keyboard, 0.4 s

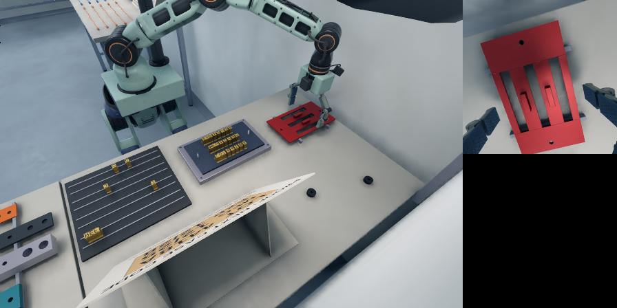R 276 578 690, 0 100 0, 54 0 -84, 138. Base. Camera 618, 1 76 65, 100 -1 0

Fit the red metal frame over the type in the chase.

> a4 f21 w2
